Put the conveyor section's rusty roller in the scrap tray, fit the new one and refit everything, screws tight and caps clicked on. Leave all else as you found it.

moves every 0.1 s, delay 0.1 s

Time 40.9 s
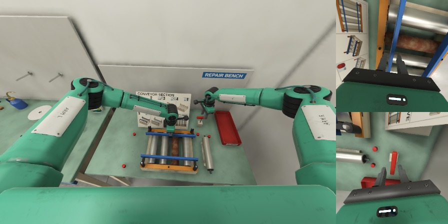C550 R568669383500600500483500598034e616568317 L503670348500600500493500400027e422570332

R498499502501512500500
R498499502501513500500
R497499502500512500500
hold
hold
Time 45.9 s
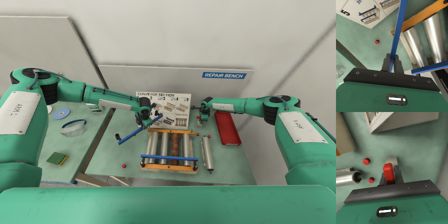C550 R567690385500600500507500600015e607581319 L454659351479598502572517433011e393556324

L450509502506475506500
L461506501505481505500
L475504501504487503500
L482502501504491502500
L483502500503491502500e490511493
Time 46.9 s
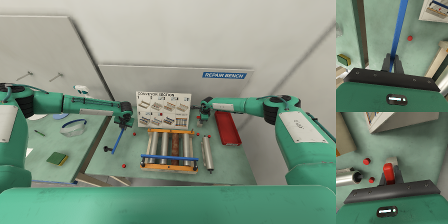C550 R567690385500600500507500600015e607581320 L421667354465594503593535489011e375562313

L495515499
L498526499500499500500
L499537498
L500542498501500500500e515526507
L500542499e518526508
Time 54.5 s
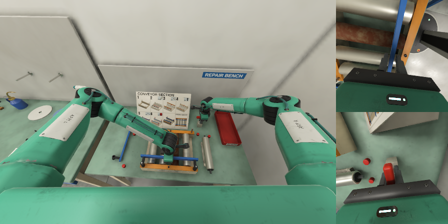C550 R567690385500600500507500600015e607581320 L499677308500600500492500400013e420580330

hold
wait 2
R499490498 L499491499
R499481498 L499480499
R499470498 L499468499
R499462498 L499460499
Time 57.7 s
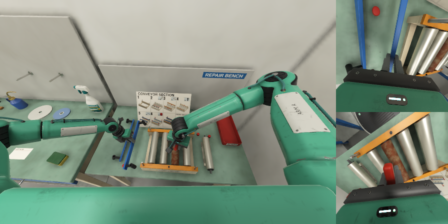C550 R511660316500600500406500535015e592563330 L439683336536593497593464493011e357579292

R474508463500481500500e459513507 L502536499
R481507471500486500500e469509505 L501528499
R487505481500491501500 L501517499
R494502490500496501500 L501507498
hold
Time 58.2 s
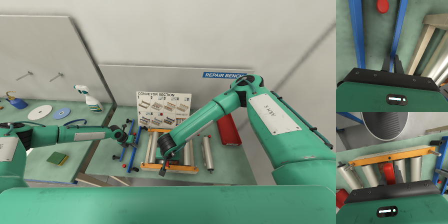C550 R499665300500600500400500505015e574568333 L439701336536593497593464493011e363589295

hold
R501500500500500500500
hold
hold
hold
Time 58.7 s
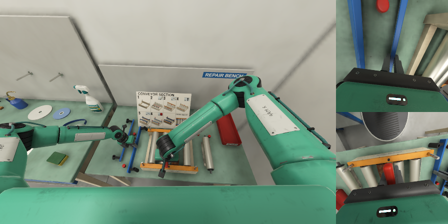C550 R498665299500600500400500504015e573569333 L439701336536593497593464492011e363589295

hold
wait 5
R503500499
hold
hold
hold
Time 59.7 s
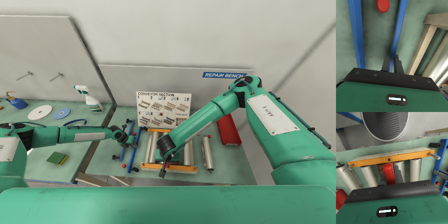C550 R498665299500600500400500504015e574569333 L439701336536593497593464492011e363589295

R507500496 L501500499500499500514
R512500494
R510502496 L501499499500500500500
R504504498 L501497500
R501505499 L498491500
R500504499 L495483500
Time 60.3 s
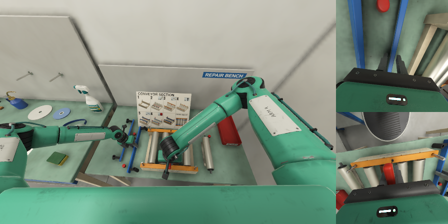C550 R501667298500600500400500504015e576570333 L439701336536593497593464493025e363589295

R500505499 L494473498501502501500
R501506498 L496467497502506501500e490480496
R502505498 L495469493505515503500
L494473490509524506503
R502505499 L493478487510529507500
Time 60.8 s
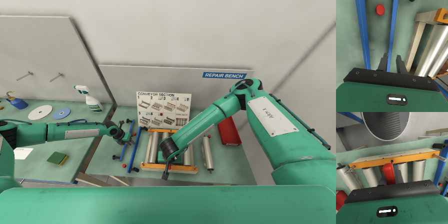C549 R501668298500600501400500504015e576571333 L436688335534594497592466482025e358581292

L493481487509530507504
L493483488508530507500e496486499
L492482488508530507500e496484499
L492482488507530507500
L493482487506530508504
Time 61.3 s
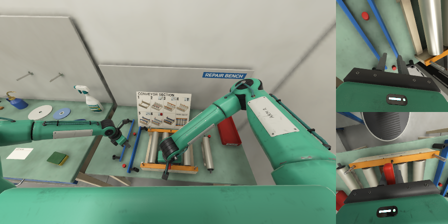C549 R501668298500600501400500504015e576571333 L431678329521598498571484431030e354573289

L493482487505531508500
L492482488504531507500
L492482488503531507500e498487499
L493483488503530507500e499484501
L494485489502526507500e499489500
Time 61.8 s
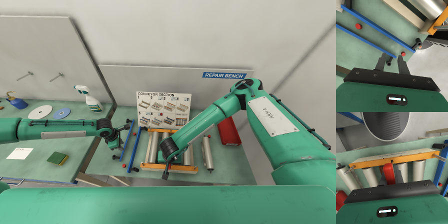C549 R501668298500600501400500504015e576571333 L426669323508600499523497403034e352566287

L495488491501521506503e500491501
L498493495500511503500e500495501
hold
hold
L501499499500500500500
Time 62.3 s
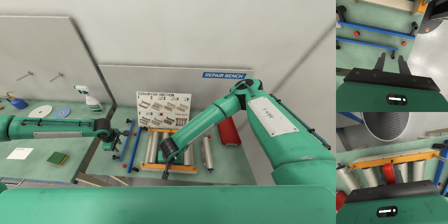C549 R501668298500600501400500504015e576571333 L424664320500600500493500400037e351562287

hold
hold
hold
hold
hold
L503499499
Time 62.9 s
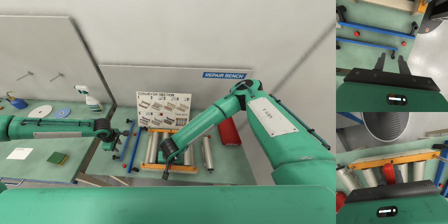C550 R501669298499600500400499504015e576572333 L424664319501600500492500400037e351562286

hold
L503499499
hold
hold
R502502499500496499500
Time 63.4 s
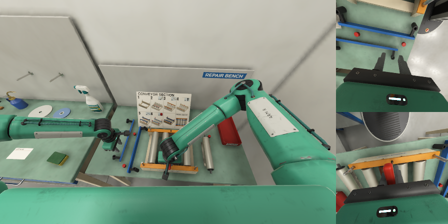C550 R501669298499600500400499504015e576572333 L425664319500600500492500400037e352562287

R502501500500476499500e489487503
R502501500500455499500
R502501499501445500500e479472505
R502501499501443500500
R502501499501442500500e486483502
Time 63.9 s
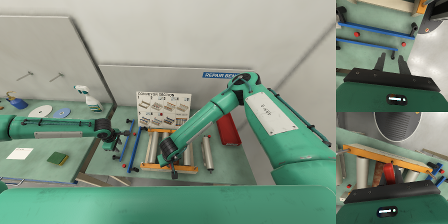C550 R501669298500600500412500453015e570564334 L425664319500600500493500400037e351562287

R501501499500442499500e492493501
R501501499500442500500e498500500
R501501499500442500500e499501500
R501501498500442501500e498498500
R501501498500441500500e498500500
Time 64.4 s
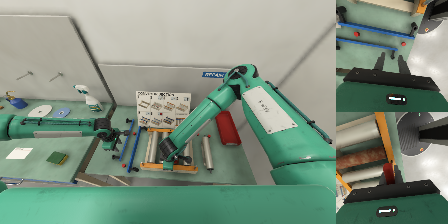C550 R501669298500600500497500400015e566559335 L425664319500600500492500400037e351562287

R501501498500441500500e500501500
R501501497500443500500e498500500
R502501497500442500500e503503500
R502501497499442500500e500500500
R502501497499442500500e498497500 L501499499
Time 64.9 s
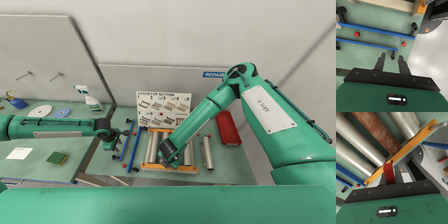C550 R501669298500600501586500449015e565559335 L425664319501600500493500400037e352562287

R503501497499442500500e503501500
R503501497499442499500e504504500
R503501498499442499500e501501500
R504500498500442499500e502501500
R504500499500443500500e504503499
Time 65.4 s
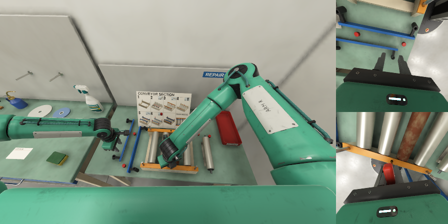C550 R501668297500600500587500550015e565558335 L425663319500600500493500400037e351562287

R504500499500443499500e498497500
R503501500500441499500
R503501500500442499500
R502500500500448499500
R502496499
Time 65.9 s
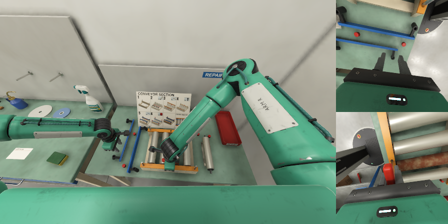C550 R502669298499600500499500600015e562553335 L425664319500600500493500400037e351562287

R503492499500501499500
R502491498500530500500
R501494498500550500500
R500498497500558500500
R499499498500559500500
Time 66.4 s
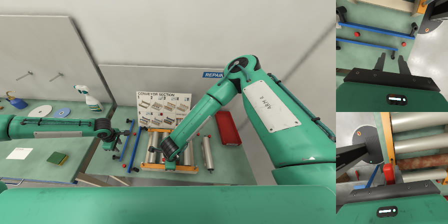C550 R502666298500600500515500599015e564553335 L425664319500600500493500400037e352562287

R498499499500559500500e520526498
R498499499501560500500
R499499499501560500500
R499499499500560501500
R499499500500560501500e517525494
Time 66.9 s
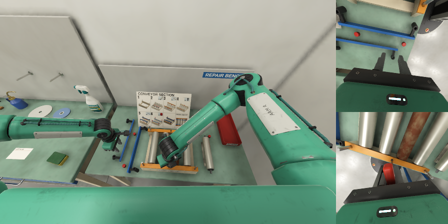C550 R501666297501600500595499532015e574568333 L425664319501600500493500400037e352562287

R499499500500559500500
R498499500500559500500
R498499500500560500500
R499499501501560500500
R500499501501560500500
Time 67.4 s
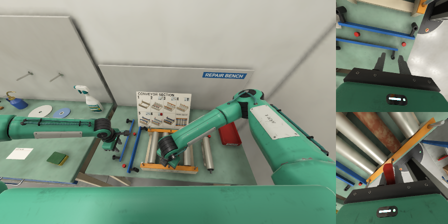C550 R500666298500600499572499430015e582583329 L425664319501600500493500400037e351562287

R500499501500559500500e511525489
R500499501500560500500
R500499502501560500500
R501499501501560500500
R501499500500559501500
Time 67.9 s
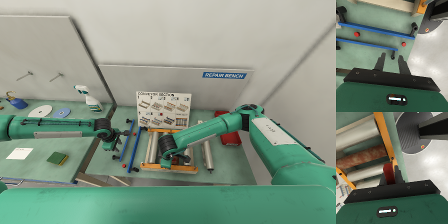C550 R499665299501600500470500405015e587597322 L425664319501600500493500400037e351562287

R501499500500560501500e506518488
R502499500500560500500
R501499500500559500500
R501499500500559500500e503526482
R502499500500556500500
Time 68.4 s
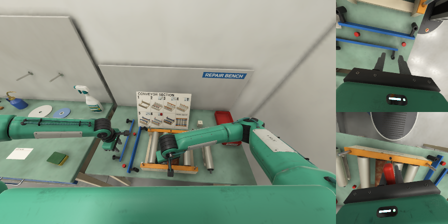C550 R499665300500600500401500483015e591610314 L425664319501600500493500400037e351562287

R502499499500536500500
hold
hold
hold
R501500499500500500500
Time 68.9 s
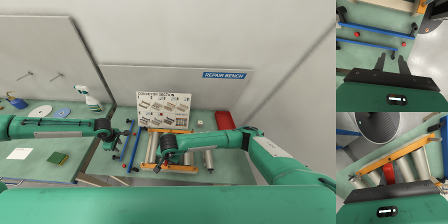C550 R500665300500600500407500536015e592617309 L425664319501600500493500400037e351562287

hold
hold
hold
R501499499
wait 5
R505499496
R507500494
R506502495
R503504497
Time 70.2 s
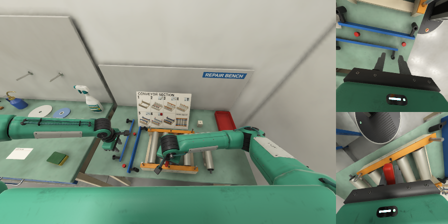C550 R501665299500600500407500536015e593617308 L425664319501600500493500400037e351562287

R501504498
R501504499
R501506499
R501507499
R501504499501500500500
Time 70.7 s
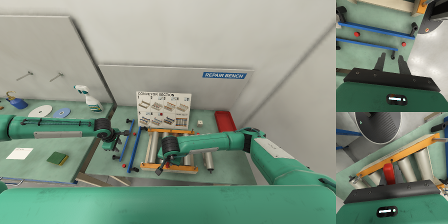C550 R501668298500600500407500536015e594618307 L425664319501600500493500400037e351562287

hold
hold
hold
R500500499500477500500
R499500499500453500500e496475521
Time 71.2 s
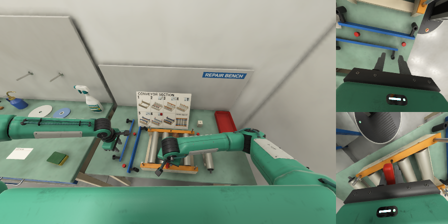C550 R501669298500600500407500536015e593618307 L425664320501600500493500400037e351562287

R499500499500443500500
R499499499500448500500
R500495499
R501491499501501500500
R501489500501526500500
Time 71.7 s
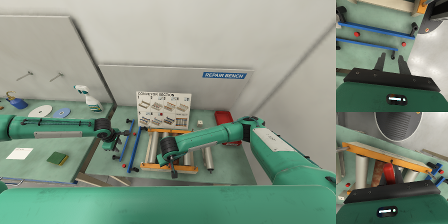C550 R501669298501600499409500459015e591607316 L425664319501600500493500400037e351562287

R501490501500542500500
R501491502500548501500e503517487
R500492502500549500500e501517487
R500493502500549500500e499519486
R500493501500547500500e498519486
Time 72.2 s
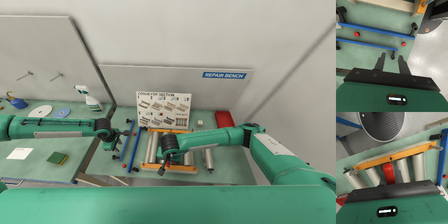C550 R500664300500600500404500528015e592615311 L425664319500600500493500400037e351562287

R500496500501529500500
R500498499501511500500
hold
hold
hold
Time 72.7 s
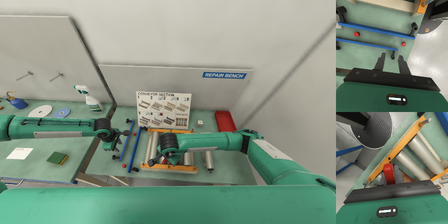C550 R500662300500600501426500567015e591620307 L425664320501600500493500400037e351562287

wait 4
R505505496
R508511493
R506511494
R503507497
R501505499
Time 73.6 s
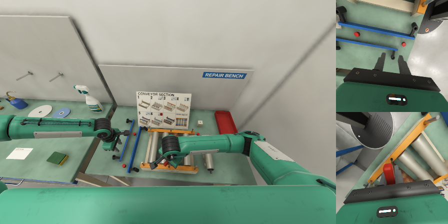C550 R502666298500600501426500567015e593621305 L425664319500600500493500400037e351562287

R500505499
R500506499
R501506499
R501504499
R502502499500500500500
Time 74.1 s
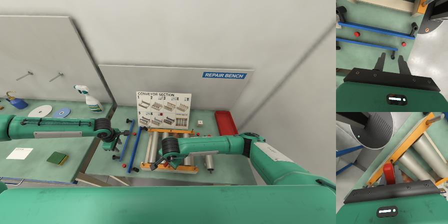C550 R502669298500600500426500567015e594622304 L425664319501600500493500400037e351562287

hold
hold
R501500499500477499500
R500500500500454499500
R499500500500444500500
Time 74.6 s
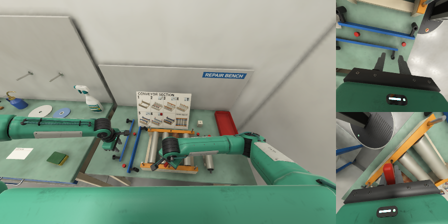C549 R501669298500600500418500557015e594621305 L425664320500600500493500400037e351562287

R499500499501444500500e496471523
R500500499501443500500
R500500498500444500500
R500500498500445500500
R500500498501445500500
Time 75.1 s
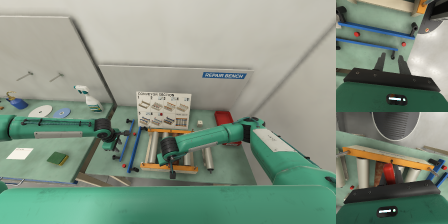C550 R501669298500600500409500459015e591607316 L425664320500600500493500400037e351562287

R500500497501444500500e490472518
R500500497500444500500
R501500497500444500500
R501500497500445500500
R501500497500444500500e487472513
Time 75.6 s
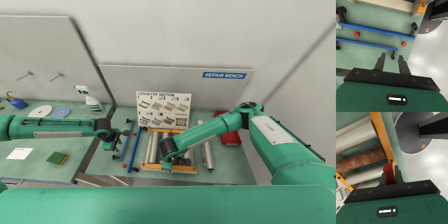C550 R500669298500600500488500401015e586593325 L425664319500600500493500400037e351562287

R501500497500444500500
R502500497500444500500
R502500497500444500500
R503500498500445500500e483472508
R503500498500444500500
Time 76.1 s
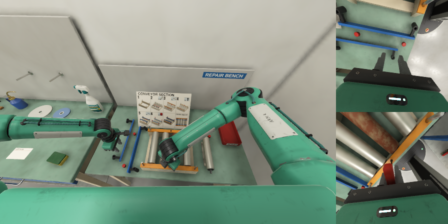C550 R500669297500600500579500439015e579578331 L425664319500600500493500400037e351562287

R503501498501445499500
R503501499501444499500
R503501499500444500500
R503501500500444500500e478471503
R502501500500444500500e483479502
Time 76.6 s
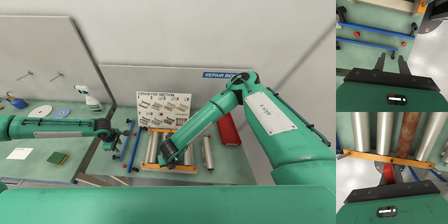C550 R501669297500600500593500536015e570564334 L425664319500600500493500400037e351562287

R502500500500444499500e491488501
R501500500501445500500e498498500
R501500500500449501500e497496499
R501496499
R500492498500501500500
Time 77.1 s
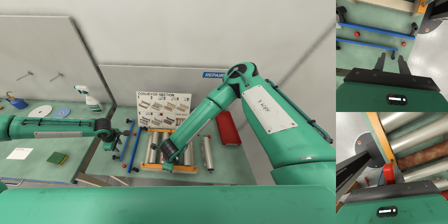C550 R502669297500600500520500598015e564557335 L425664319500600500493500400037e351562287

R499491498500530500500
R500494498500550500500
R500496498500558500500
R500497499500560500500
R499498500500560500500
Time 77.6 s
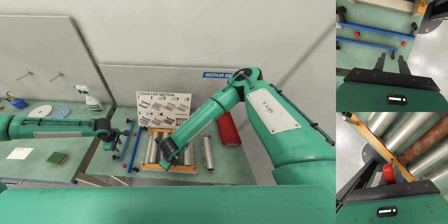C550 R502666297500600500568500573015e571563334 L425664319501600500493500400037e351562287

R498498500501559500500
R498498500501559500500
R498498500500560501500e516524493
R499498500500560501500
R499497501501560500500
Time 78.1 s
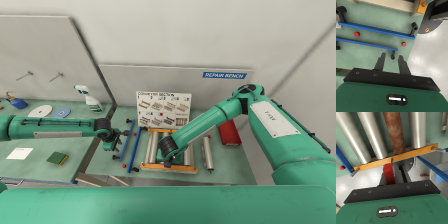C550 R500665297500600500596500472015e580578331 L425664319501600500493500400037e351562287

R499497501500560500500
R499498501500560500500
R500498501500559500500
R501498501501559500500
R501498501501560500500e508524488
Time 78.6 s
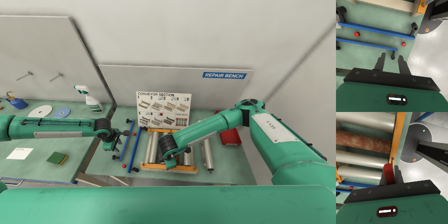C550 R499664298500600499518499402015e586592325 L425664319501600500493500400037e351562287

R501498501500560500500
R501498501500559500500e506520488
R502498501500559500500e505517489
R502498501501559500500
R502498500500560500500
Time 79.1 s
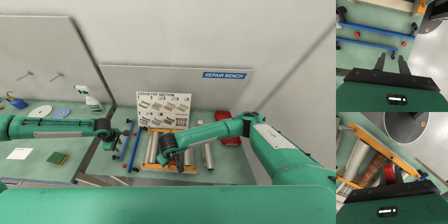C550 R500663300500600500421500439015e590604318 L425664319501600500493500400037e351562287

R502497500500559500500
R502498499500560500500e502524481
R502498499500560500500
R502498499500555500500
R501498499500536500500
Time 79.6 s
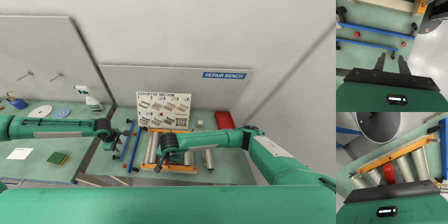C550 R500662300500600500410500543015e592618308 L425664319501600500493500400037e351562287

R501499499501514500500
hold
hold
hold
hold
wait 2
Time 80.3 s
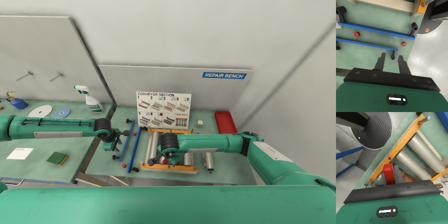C550 R500662300500600500428500569015e592622305 L425664319500600500493500400037e351562287

hold
R504505496
R507511493
R506511494
R503507497
R501505499
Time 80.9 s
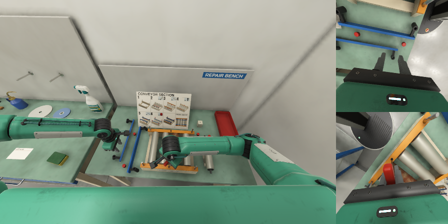C550 R502666298500600500428500569015e593623303 L425664320500600500493500400037e351562287

R501505499
R501506499
R501506499
R501504499
hold
